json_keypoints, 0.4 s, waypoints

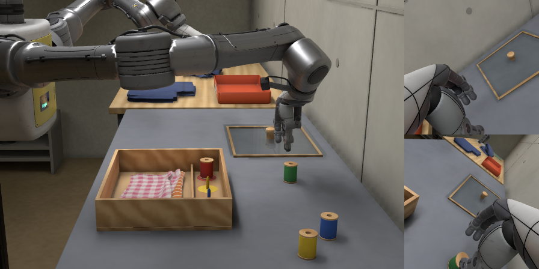R 725 -195 101, -1 3 -100, -1 100 3, 39, tips 14 23 134, 26 78 135, 7 79 135, -10 43 71. L 528 308 183, 0 0 -100, -100 -1 0, 45, tips 14 -20 134, 24 -82 135, 7 -81 135, -11 -81 131. Base. Camera 506 -1429 480, 2 96 -28, 100 -2 0
{"right": {"points": [726.4, -199.2, 221.2, 725.6, -224.9, 100.3, 724.7, -165.7, 102.2], "thumb": [14.0, 22.9, 134.0], "index": [25.6, 77.8, 135.3], "middle": [6.8, 78.6, 135.0], "ring": [-10.4, 43.3, 70.9]}, "left": {"points": [527.4, 307.8, 303.1, 495.1, 307.8, 182.9, 560.4, 308.2, 183.2], "thumb": [13.6, -20.0, 133.9], "index": [24.5, -81.6, 135.3], "middle": [6.6, -81.4, 135.4], "ring": [-11.2, -81.3, 131.2]}, "base": [0.0, 0.0, 0.000]}

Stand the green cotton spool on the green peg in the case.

{"right": {"points": [743.4, -197.0, 220.9, 743.6, -224.8, 100.4, 743.2, -165.6, 101.3], "thumb": [14.3, 22.7, 134.0], "middle": [6.7, 78.5, 135.0], "ring": [-10.4, 43.3, 71.0]}, "left": {"points": [527.1, 308.2, 303.1, 494.6, 308.0, 183.0, 560.3, 308.5, 183.2], "thumb": [13.7, -19.9, 133.9], "index": [25.2, -82.1, 135.5], "ring": [-11.2, -81.2, 131.2]}, "base": [0.2, 0.0, 0.000]}
